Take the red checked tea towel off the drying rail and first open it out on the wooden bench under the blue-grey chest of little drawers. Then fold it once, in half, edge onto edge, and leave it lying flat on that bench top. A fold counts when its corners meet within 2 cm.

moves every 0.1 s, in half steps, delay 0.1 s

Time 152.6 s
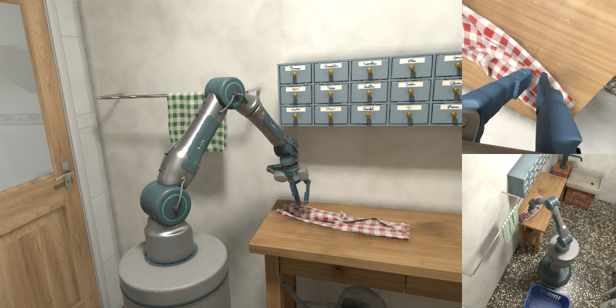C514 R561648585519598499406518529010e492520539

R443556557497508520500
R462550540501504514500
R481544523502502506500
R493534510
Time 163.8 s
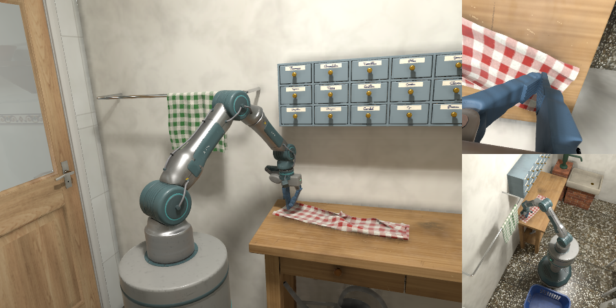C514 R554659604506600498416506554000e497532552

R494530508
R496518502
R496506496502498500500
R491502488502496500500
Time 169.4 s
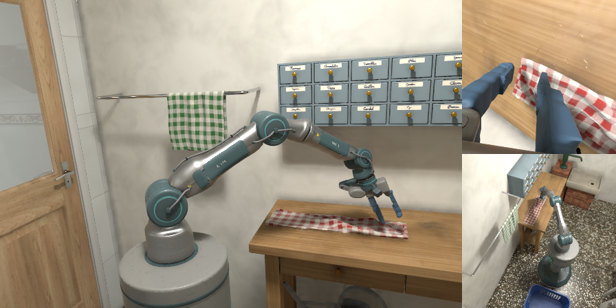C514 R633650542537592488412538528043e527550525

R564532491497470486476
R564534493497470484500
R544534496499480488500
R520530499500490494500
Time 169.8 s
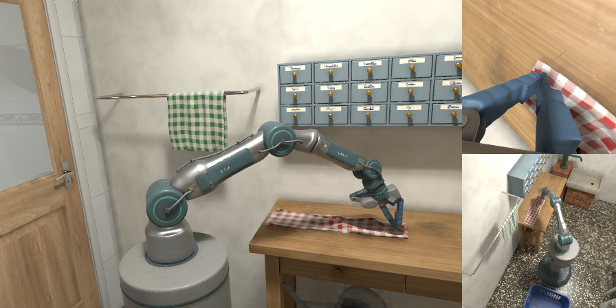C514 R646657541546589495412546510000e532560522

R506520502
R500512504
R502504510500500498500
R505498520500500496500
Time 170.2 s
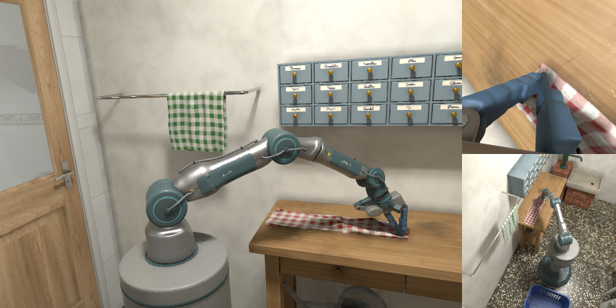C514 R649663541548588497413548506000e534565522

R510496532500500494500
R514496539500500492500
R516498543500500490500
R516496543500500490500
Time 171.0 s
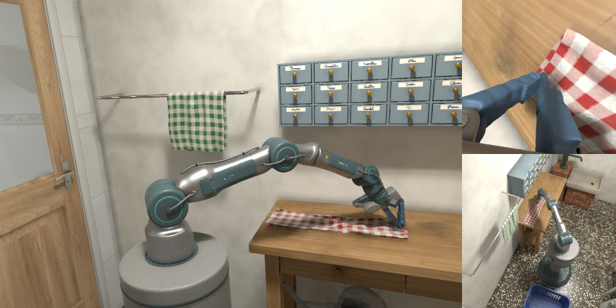C514 R656663556556583496417556505000e535575530

R514484539500498492500
R508472532502500494517
R478454501502498502500
R446438469503496514539
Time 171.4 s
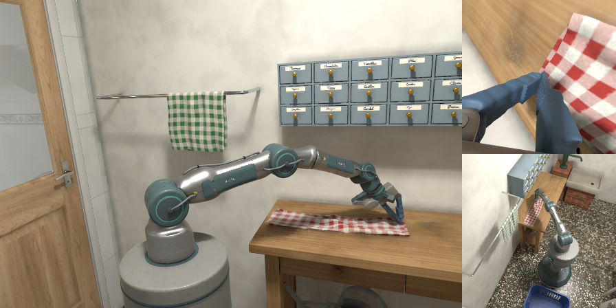C514 R659660565560580496420560505000e534580535

R423434446505496522500
R417446442505496524528
R428458451505496522500
R446468465503496518500
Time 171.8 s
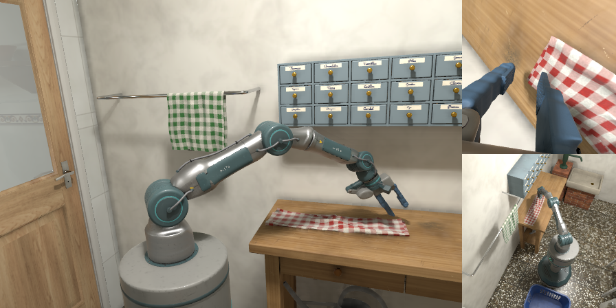C514 R646649556551586500414551504049e529556528

R469484481
hold
R496500498500500502500
hold
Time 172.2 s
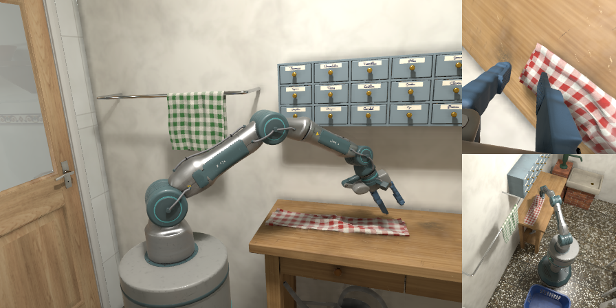C514 R639645552544590502410544503049e526549525

hold
hold
hold
R486500503500502502497
R470504507500504506487
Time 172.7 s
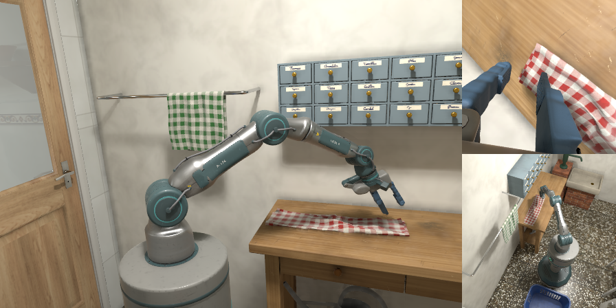C514 R638645552544590502410544503049e526549525

R447512517501508514500
R425520526501512520474
R406526535501516524500
R394526537501518526486
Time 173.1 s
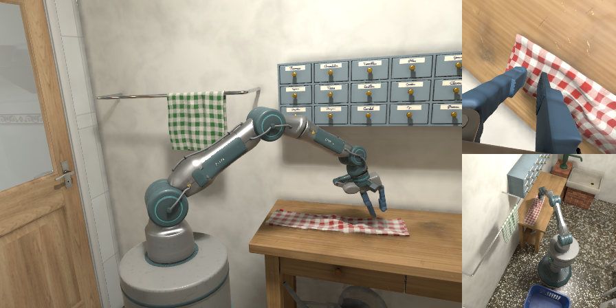C514 R626648556534594500406534510023e524546527

R388528538501518528500
R390530535503516530490
R401532533503514528500
R421532526501512522500
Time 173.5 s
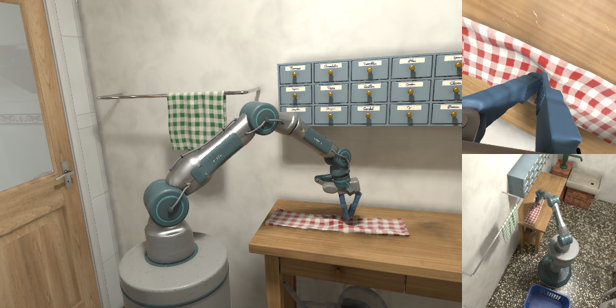C514 R603655564515599498404515522000e519542532

R453534516501508514500
R480534505
R496526498
R498514500
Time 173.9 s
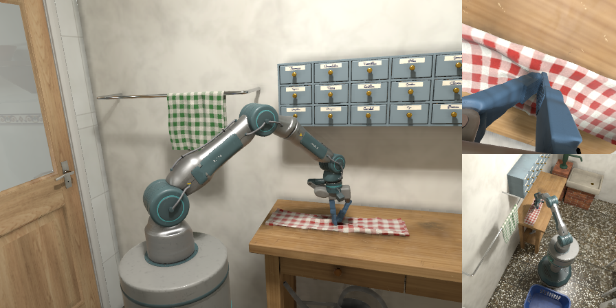C514 R595662567507600498404507527000e519544535

R500502508500500498500
R503498518
R508498532500500496500
R512498543498500494500
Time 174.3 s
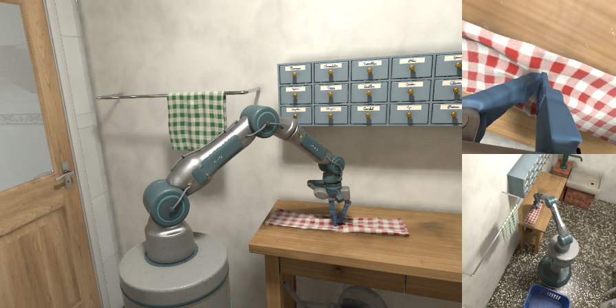C514 R596664569508600498404508527000e519545536

R512496549498500492500
R513496551500500492500
R512496549500500492500
R510494550498500492500
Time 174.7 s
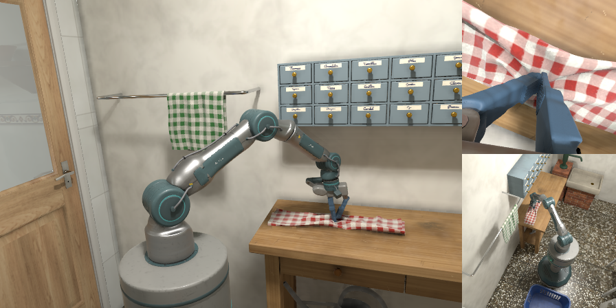C514 R599664580513599496405513527000e519549542

R502478542498498494500
R483464531500496496500
R447460515502486496500
R406472505500478498500
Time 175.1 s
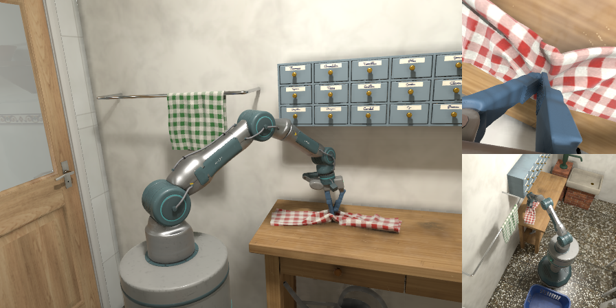C514 R598659589517599495405517524000e517550546

R386478502498474500500
R384482504498472502500
R384488510500472506500
R385494514500472508500
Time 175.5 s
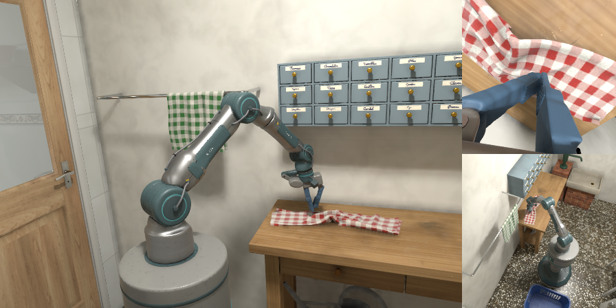C514 R574655590518598498402518505000e504534546

R387496518500474510500
R391496519500474510500
R413498514500480508500
R440498509500486506500
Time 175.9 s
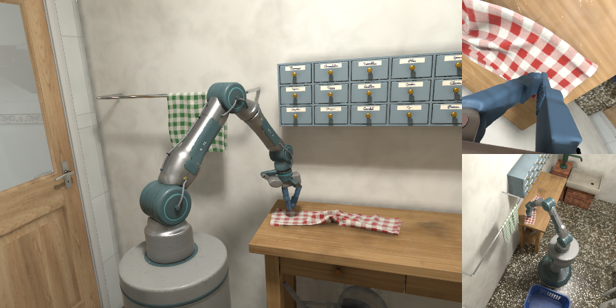C514 R551654593513599501402513486000e493525546

R472498503
hold
hold
hold
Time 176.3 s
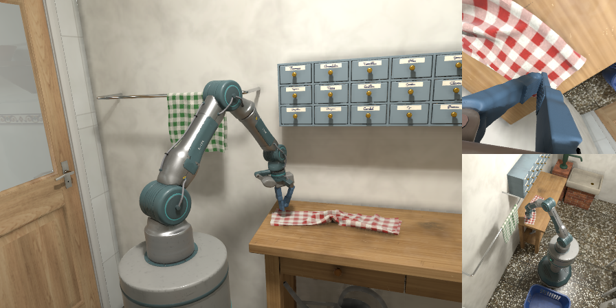C514 R546655594511599502402511482000e490523546

hold
hold
hold
R500496496
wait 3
R496498498500498498510
R494500498502494496528
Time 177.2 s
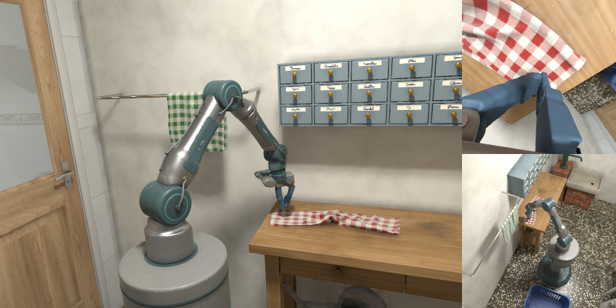C514 R546654594510599502402511482000e490523546

R492500498502492494500
R492500498502492492540
R492498498504492490522
R490498498504492490513
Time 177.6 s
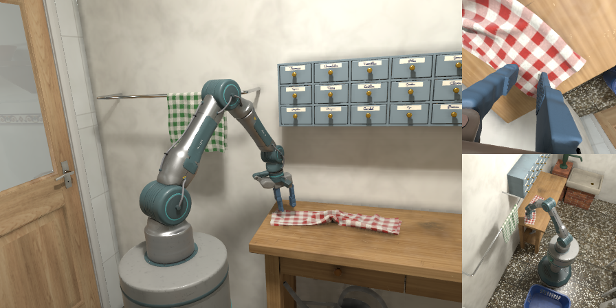C514 R545655594514599503404515478042e489522546

R492498498502492492500
R494500498502494496500
hold
hold
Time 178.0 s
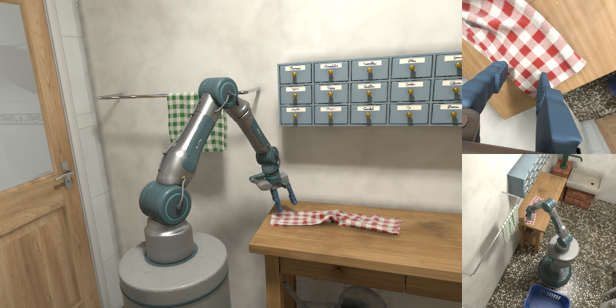C514 R543655595520598506406521473055e487520546

hold
R498506500500502500500
R500516504498504502500
R503528512498506504500
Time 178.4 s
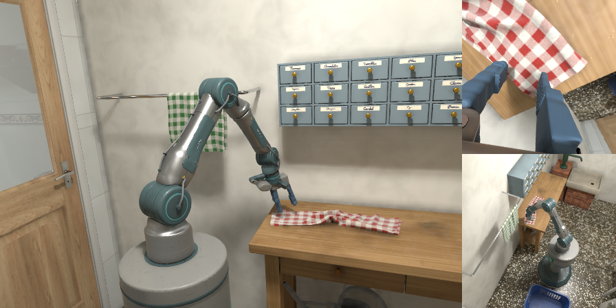C514 R543656595520598506406520473055e487521546

R503532520498508504500
R497522530
R490506543
R486498547502500500500
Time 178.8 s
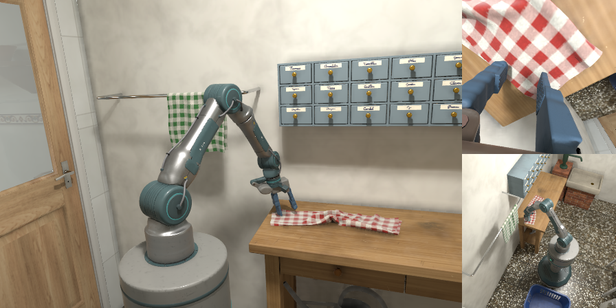C514 R543662600517598503404518477055e490526551

R488496549
R488492547
R492484536
R508464504500502500500
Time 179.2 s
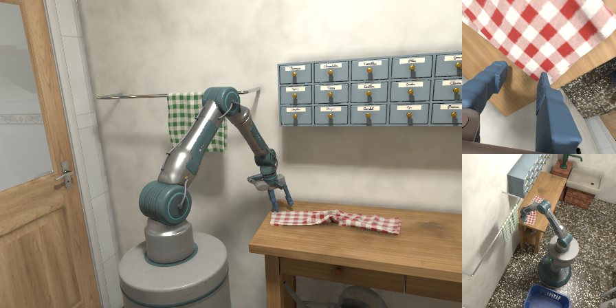C514 R541662611517598504404518477055e488529556

R530446464502504500500
R551450429502506498500
R562466411502508496500
R565476407500508496500
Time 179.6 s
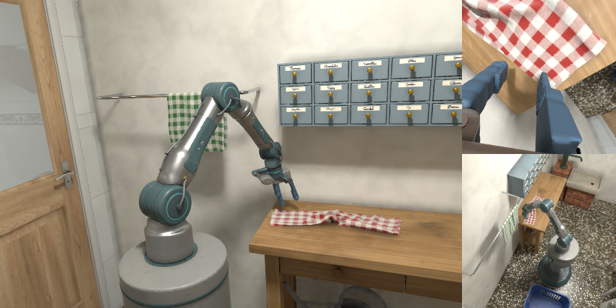C514 R549653602519598504404519480055e488524550

R568476409500508496500
R572478410500510496500
R576482412500510496500
R580484414500510496500
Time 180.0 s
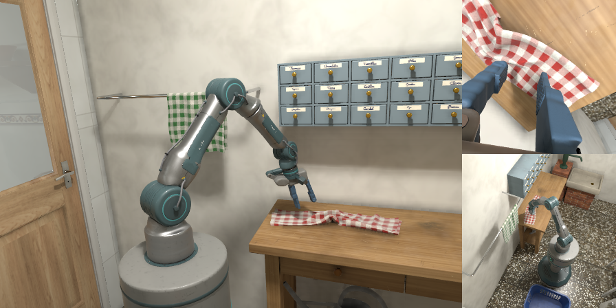C514 R564649584521598503403521487055e493521540

R578488420500510494500
R563490437498510494500
R544492456498506496500
R521494477
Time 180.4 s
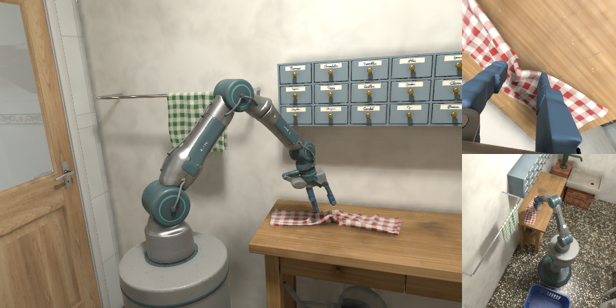C514 R578647569524597502403524493055e499522532

hold
hold
hold
hold
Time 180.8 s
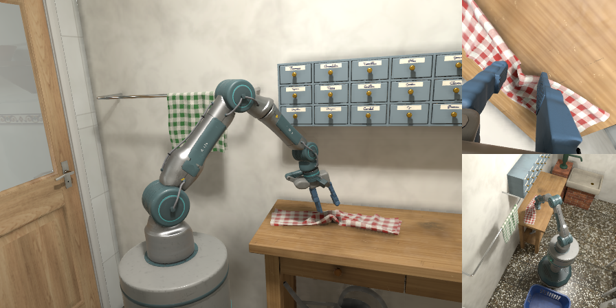C514 R580646567524597501403524494055e500522531

hold
R502506506500508510504
R505516516501518524513
R509530530504526538500
R508536536504532546509
